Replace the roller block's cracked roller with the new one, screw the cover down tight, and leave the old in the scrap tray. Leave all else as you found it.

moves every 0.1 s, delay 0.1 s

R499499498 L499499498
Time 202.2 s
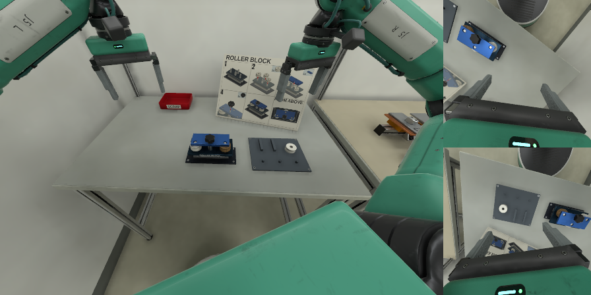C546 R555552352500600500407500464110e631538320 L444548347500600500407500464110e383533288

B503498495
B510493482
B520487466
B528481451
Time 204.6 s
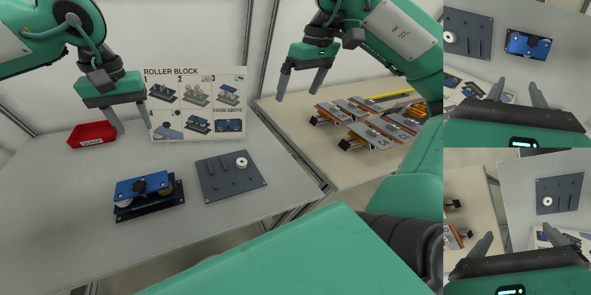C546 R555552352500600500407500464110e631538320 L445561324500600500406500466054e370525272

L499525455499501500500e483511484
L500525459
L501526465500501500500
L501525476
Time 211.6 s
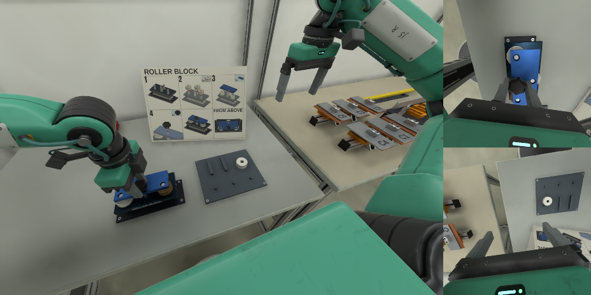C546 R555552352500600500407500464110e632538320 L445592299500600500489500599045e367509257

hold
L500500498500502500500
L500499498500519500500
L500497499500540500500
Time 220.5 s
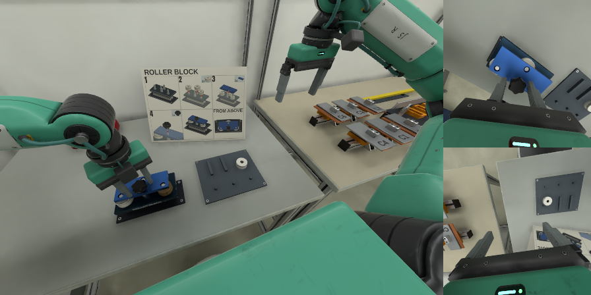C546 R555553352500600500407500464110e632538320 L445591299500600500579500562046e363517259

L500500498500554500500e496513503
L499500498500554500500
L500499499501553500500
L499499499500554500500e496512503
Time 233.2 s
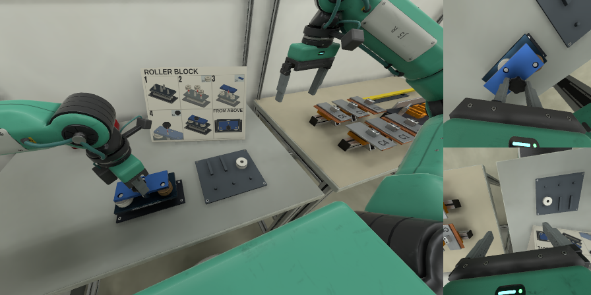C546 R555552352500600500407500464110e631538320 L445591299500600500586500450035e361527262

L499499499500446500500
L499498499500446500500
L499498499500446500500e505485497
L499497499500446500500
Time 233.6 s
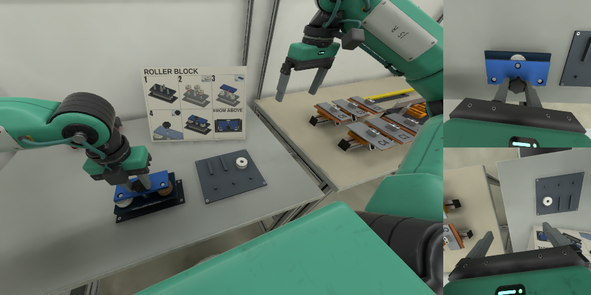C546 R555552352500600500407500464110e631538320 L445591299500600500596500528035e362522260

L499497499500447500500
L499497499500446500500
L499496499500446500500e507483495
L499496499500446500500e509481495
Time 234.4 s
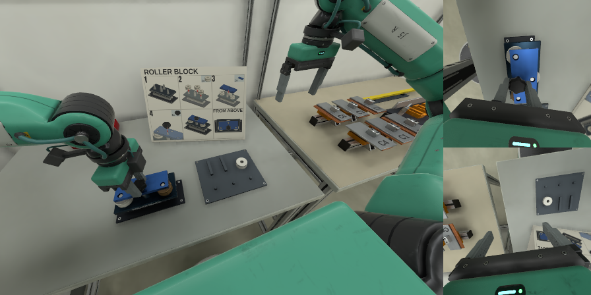C546 R555552352500600500407500464110e631538320 L445591299500600500491500600035e366510257

L499499499500500500500
hold
hold
hold
L499499499500500500500
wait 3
L499499499500500500515
L499499499500500500511
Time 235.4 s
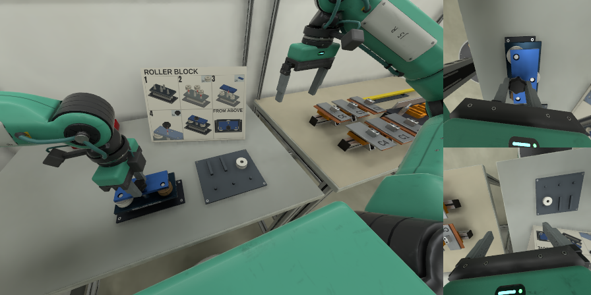C546 R555553352500600500407500464110e631538320 L445591299500600500489500599035e366510257

L499500499500501500500
L500499498500515500500
L500497498500536500500
L499497498500550500500
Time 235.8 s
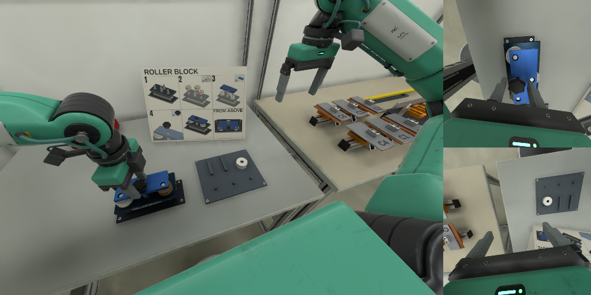C546 R555553352500600500407500464110e631538320 L445591299500600500498500600046e366511257

L499499499501553500500e495514504
L499500499500553500500
L500500499500554500500
L500500499500554500500e495514504
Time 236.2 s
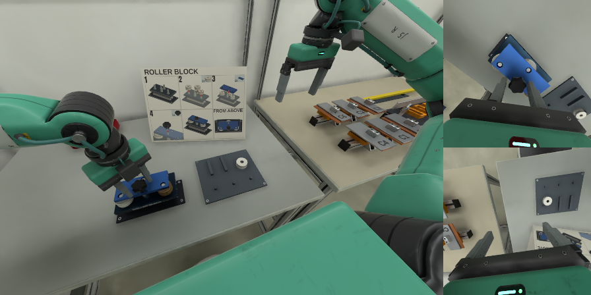C546 R555553352500600500407500464110e632538320 L445590299500600500560500580046e363517259

L499500499500553500500
L499500498500553500500
L499500498500554500500e497513504
L500500499500554500500
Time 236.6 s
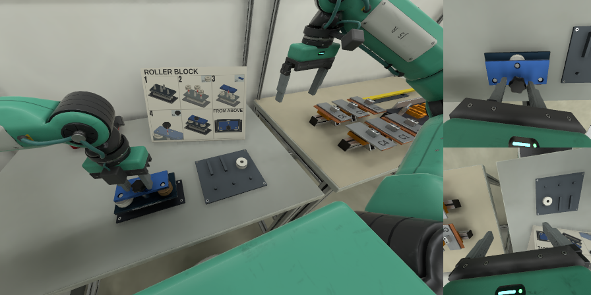C546 R555553352500600500407500464110e632538320 L445590299500600500600500502046e361523261

L500499499500554500500
L500499499500554500500e498512503
L499500499500553500500
L500500499500554500500
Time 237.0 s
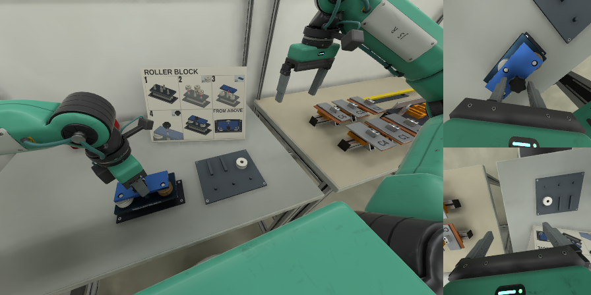C546 R555553352500600500407500464110e632538320 L445590299499600500570500429046e361528262

L500499499500553500500e498510503
L499500498500553500500
L499500498500553500500
L499500499500554500500e499512503
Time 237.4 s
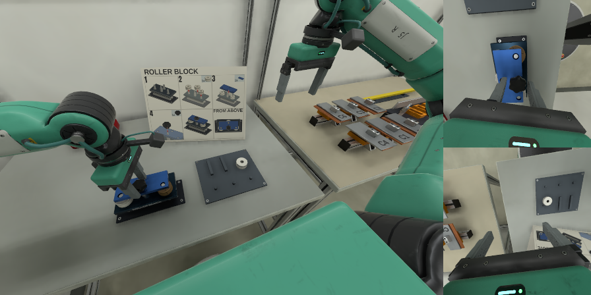C546 R555552352500600500407500464110e631538320 L445590299499600500498500400046e360533263

L500500499500554500500
L500499499499554500500
L501499499499554500500e500510504
L500499499500554500500
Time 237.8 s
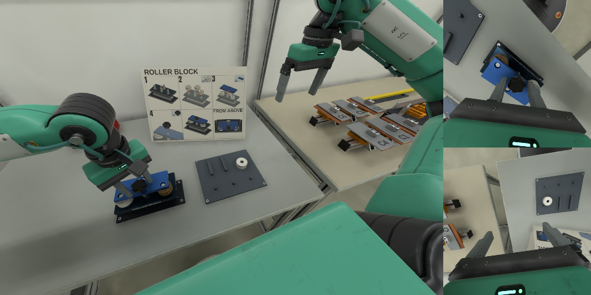C546 R555553352500600500407500464110e632538320 L445591299500600500426500432046e359539265

L499500499500554500500
L499500499500553500500e500508502
L499500499500553500500
L500500499500540500500
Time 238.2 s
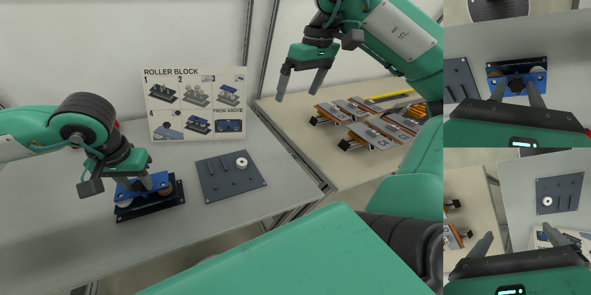C546 R555552352500600500407500464110e632538320 L445591299500600500400500506046e359542265

L500500499500518500500
hold
hold
L499499498501500500460
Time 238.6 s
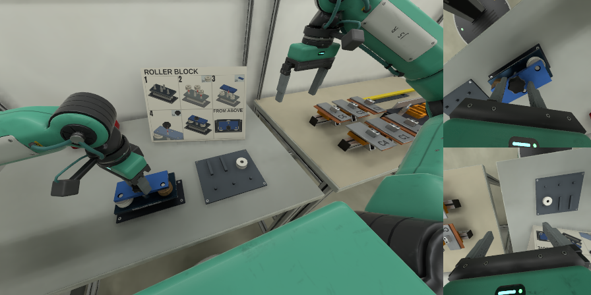C546 R555553352500600500407500464110e632538320 L445591299500600500409500541046e359545266

L499500498500500500460
L500500499500500500460
hold
L500499499
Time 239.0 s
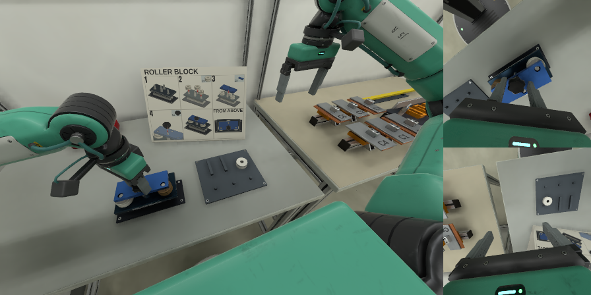C546 R555552352500600500407500464110e632538320 L445591299500600500409500541046e359545266

hold
L499499499500500500463
L498499499
L498499499500494501500
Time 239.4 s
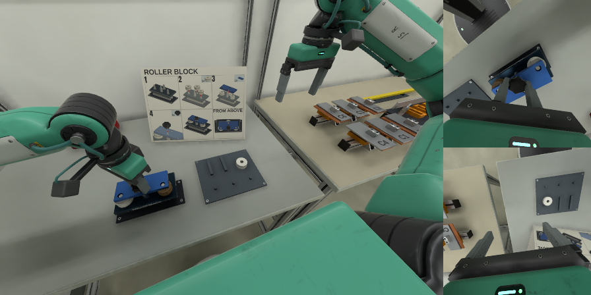C546 R555553352500600500407500464110e631538320 L445591299500600500409500542035e359545266

L498499499500475500500
L498499499501456500500e500491497
L498499499500448500500
L498499499500446500500
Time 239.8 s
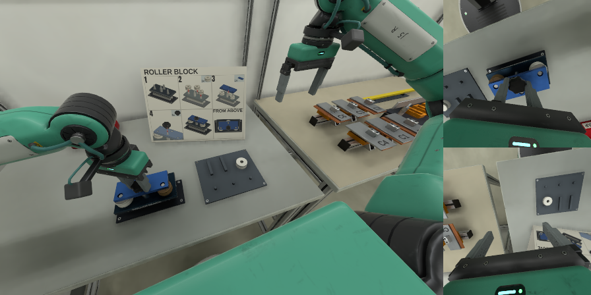C546 R555553352500600500407500464110e631538320 L445591299500600500400500508035e359543266

L499499499500446501500e501490499
L499499499500446500500
L499499499501446500500e501488497
L499499499500446501500
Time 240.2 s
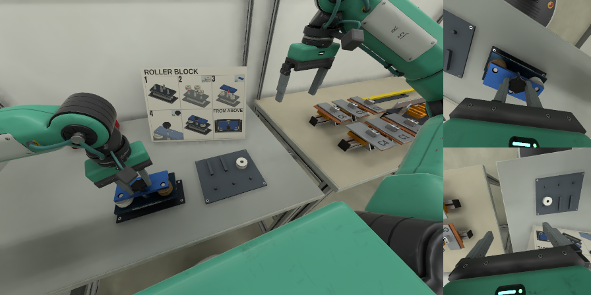C546 R555552352500600500407500464110e631538320 L445591299500600500425500434035e359539265

L499498499500446500500
L499498499500446500500e501487496
L499498498500446500500
L499498498500447500500
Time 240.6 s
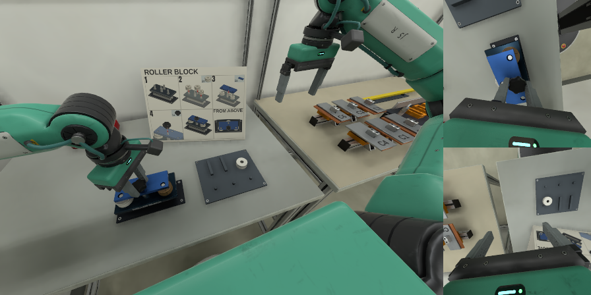C546 R555553352500600500407500464110e632538320 L445591299500600500496500400035e360534263

L499498499500446500500
L499498499500446500500e503487497
L499498499500446500500
L499498499500446500500
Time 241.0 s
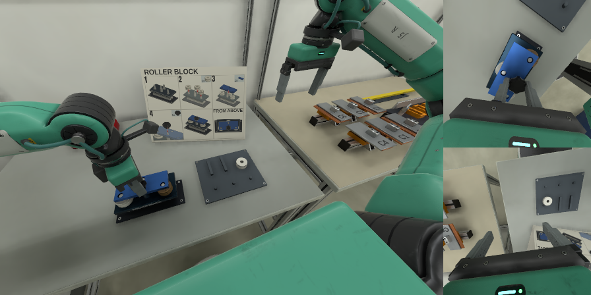C546 R555553352500600500407500464110e631538320 L445591299500600500562500421035e360529262

L499498499500446500500e504487497
L499498499500447500500
L499497499500447500500
L499497499500446500500e505485497
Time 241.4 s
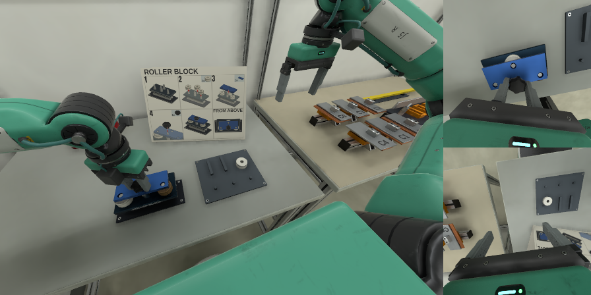C546 R555552352500600500407500464110e631538320 L445591299500600500600500500035e361524261

L499497499500446500500
L498497499500447500500
L498496499500447500500
L498496499500446500500e506483495
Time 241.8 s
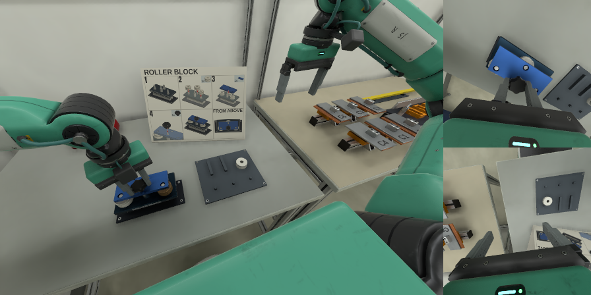C546 R555553352500600500407500464110e631538320 L445591299500600500570500572035e363518259

L498495499500446500500e508480494
L498495498500451500500
L498495498500470501500
L499497498500490501500
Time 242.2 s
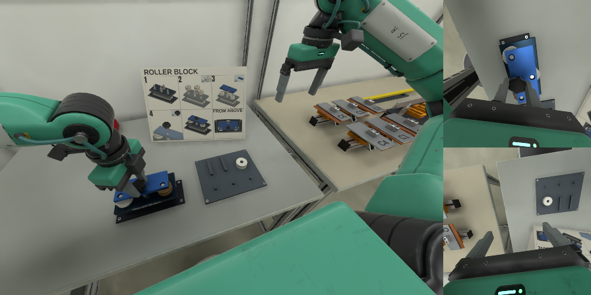C546 R555553352500600500407500464110e631538320 L445590299500600500499500600035e365511257

hold
hold
L500493500
L498487500500501500500
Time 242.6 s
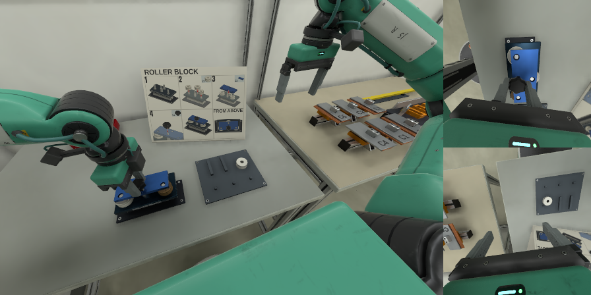C546 R555553352500600500407500464110e632538320 L445590299499600500490500599035e366510257

L493482498500508500500
L486480495500517499500
L477488491500530499500
L471498489500540500500
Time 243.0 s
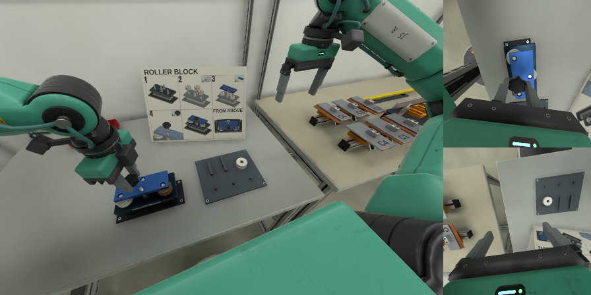C546 R555553352500600500407500464110e631538320 L443584299499600500499500600035e364510252

L469502488500544501500
L469502488500546500500e479523473
L468502489500546500500e480522470
L467502489500547500500e481524470
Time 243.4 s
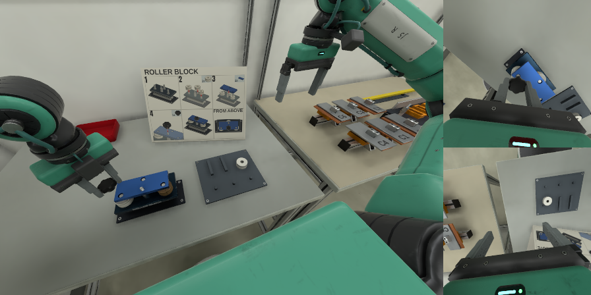C546 R555553352500600500407500464110e632538320 L430583294500600500562500579035e354520241

L466502488500547501500e483523469
L466502488500546501500e486522469
L468502487500546500500e488522468
L468502487500546500500e490521468
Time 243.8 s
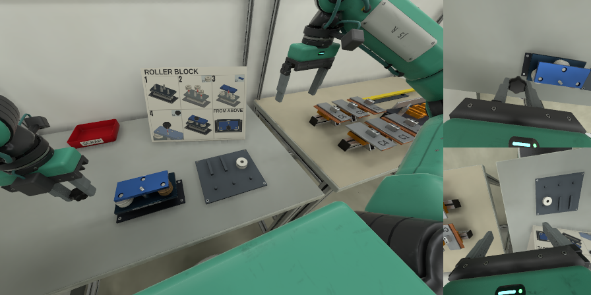C546 R555552352500600500407500464110e632538320 L415584289500600500598500520035e346530227

L468502488500547500500e492520469
L469503489500547501500e493520470
L470503489500547501500e495518471
L471503489500547500500e498515473
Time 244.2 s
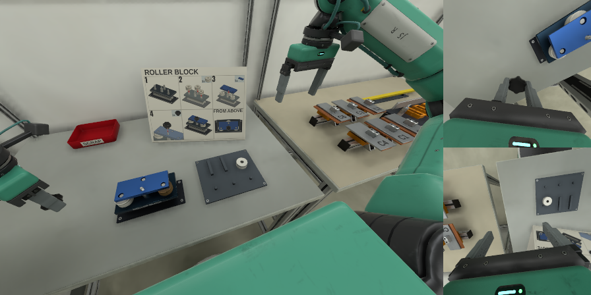C546 R555553353500600500407500464110e632538320 L401585285500600500588500453035e343539213

L473505490500547500500
L477509491500546500500
L480513492500546501500
L482515493500547501500
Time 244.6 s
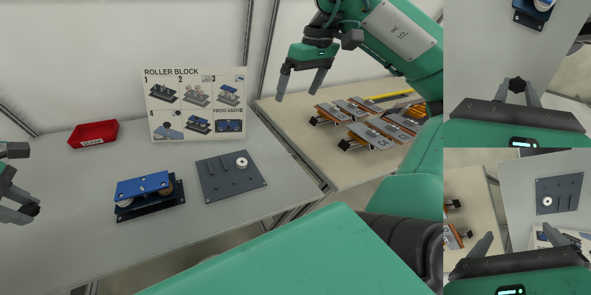C546 R555552353500600500407500464110e632538320 L390588281500600500538500407035e342546202

L485517494500547500500
L487520495500546500500
L490524496500546500500e501506490
L493526497500546500500e501504494
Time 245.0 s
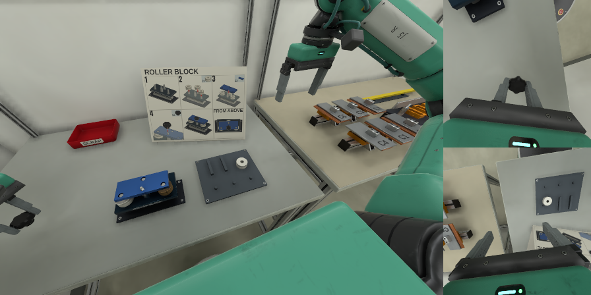C546 R555552353500600500407500464110e632538320 L383596278500600500469500405035e342551195

L497528498501545501500e501504497
L500528499501543500500
L500524500500530500500
L499518500500515500500
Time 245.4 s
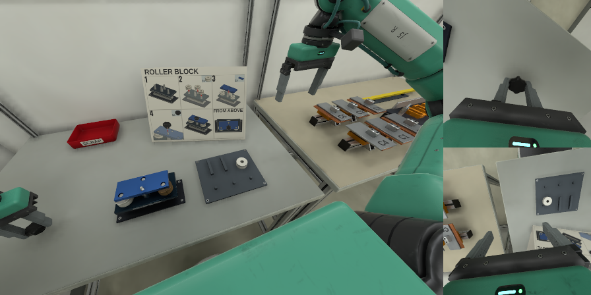C546 R555552353500600500407500464110e632538320 L381607278500600500422500438035e343553193

L500512500
L501507499
L501503499500500500500
L501503499
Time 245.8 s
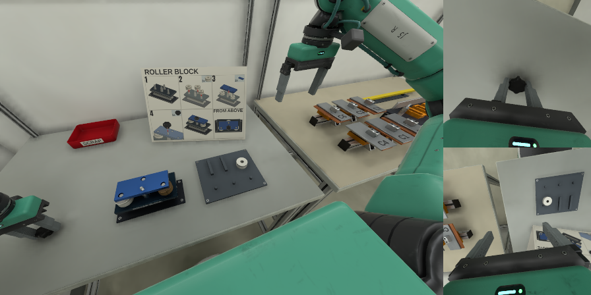C546 R555552353500600500407500464110e632538320 L381614278500600500410500456035e343554193

hold
L501503499500500500500
L500500499
hold
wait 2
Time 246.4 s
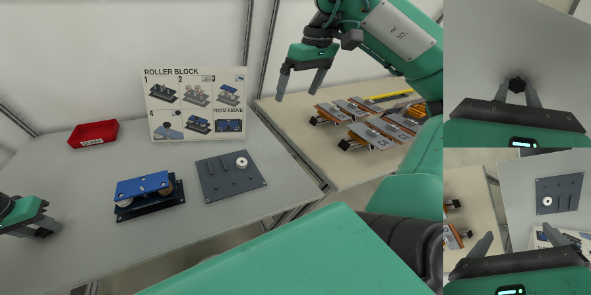C546 R555552353500600500407500464110e632538320 L381614278500600500410500456035e343554193

L500499499
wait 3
R500499498500500500466 L501499499500500500519
R495501496500502500500
R488503493500506500500
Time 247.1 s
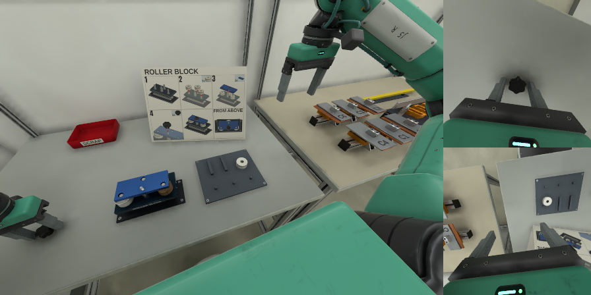C546 R554552352500600500407500464089e632538320 L381614278500600500410500456054e343554193

R476507488500511500500 L501497499
R464510483500515500500 L501492499
R455512479500518500500e477486519 L501483500
R453513479500520500500e473483520 L500475500
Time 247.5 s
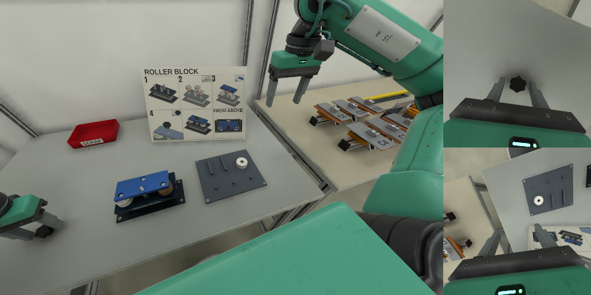C546 R542556347500600500402500482076e627536324 L381612278500600500410500456054e343554193

R452512479500521501500e468483521 L501465499
R451511478500521501500e464483522 L502458499
R450512477500521501500e459483522 L501457499
R449513477500520501500e456481520 L500460499
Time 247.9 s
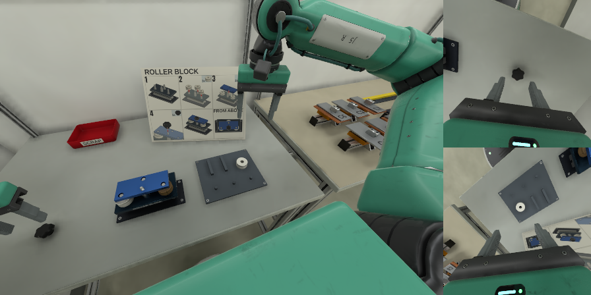C546 R521562338501600500401501513076e614528333 L381596278500600500410500456054e343552193

R450513477500520501500 L500469499
R452513477500521501500 L501477499
R451515478500521501500e449484514 L502486499
R452515480500521501500e448485511 L501492500
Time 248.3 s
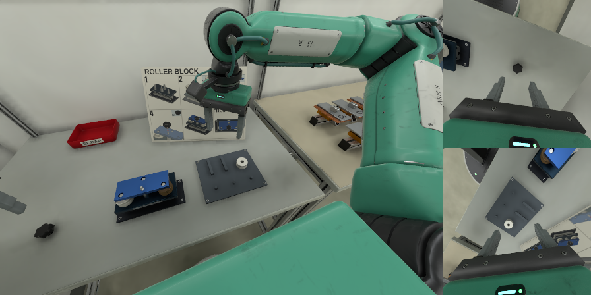C546 R502567329501600500408501539076e594520341 L381585278500600500410500456054e343549195

R451514480500521501500e446486508 L501496500
R451513479500521501500
R451512478500521501500
R450512478500521501500
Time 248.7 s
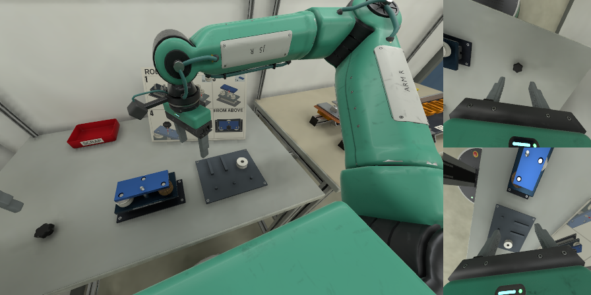C546 R479574319501600500427501569076e571514345 L381582278500600500410500456054e343548196

R450512479500520501500e442490495
R450511479500520501500
R452511479501520501500
R456511479501519501500
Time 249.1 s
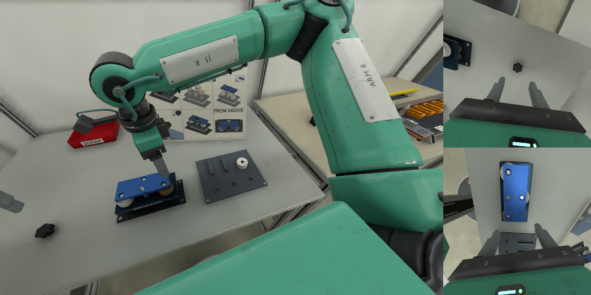C546 R457580310501600500451501587076e546510343 L382583278500600500410500456054e343548196

R468512484500514501500
R481514491500509501500
R493512497
R499509499500501501500
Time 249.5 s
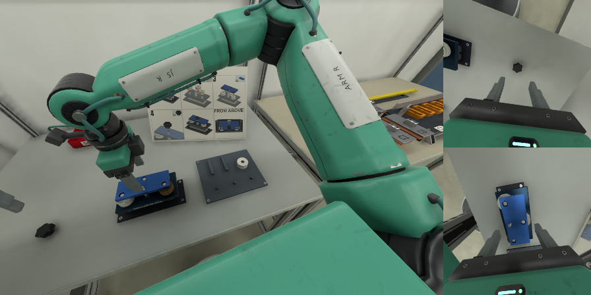C546 R445586304501600500468500595076e529510339 L382583278500600500410500456054e343548196

hold
hold
R501499499
L501499499
hold
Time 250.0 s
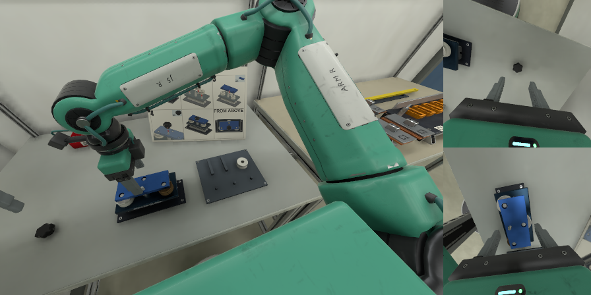C546 R445588304500600500469500595076e528511339 L382583278500600500410500456054e343548196

hold
R502499500 L502499500
R503498499 L503498500
hold
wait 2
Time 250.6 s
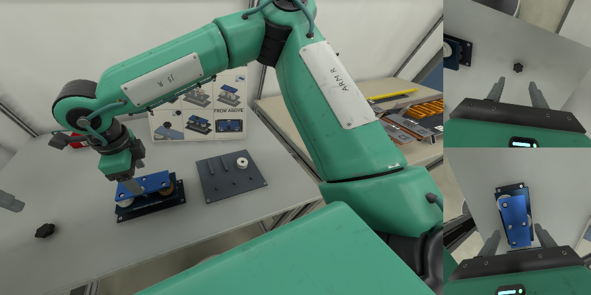C546 R445587304500600500468500595076e529511339 L382583278500600500410500456054e343548196

R501505499
R501511498
R501515498e494505500
R500516499
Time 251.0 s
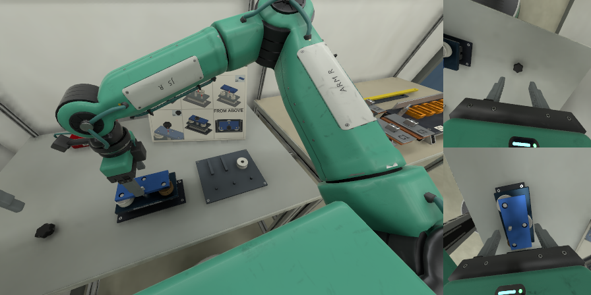C546 R445589304500600500468500595076e528512339 L382583278500600500410500456054e343548196

R500513499
R501508500
hold
hold
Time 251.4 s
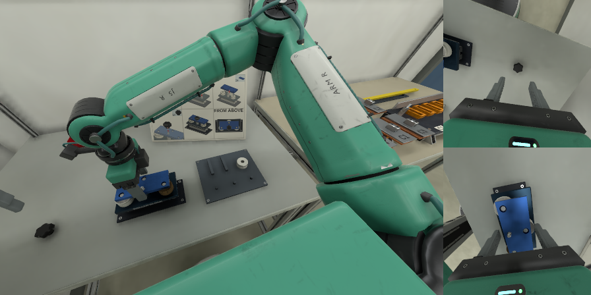C546 R445595304500600500468500595076e526514340 L382582278500600500410500456054e343548196

R501499499500500501460
R501500499500500501460
R502500500500500500460
R502499500500500500460
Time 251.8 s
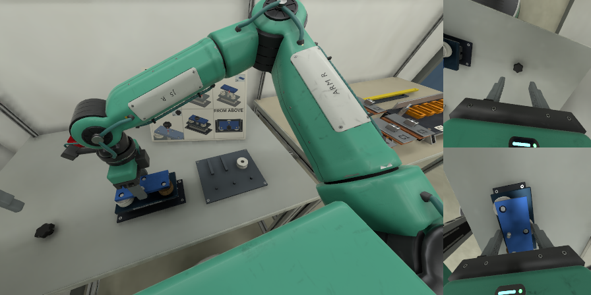C546 R445596304500600500469500595059e526514340 L382582278500600500410500456054e343548196

R501499499500500500490
R501499499500500500490
R501499499500500500490
hold
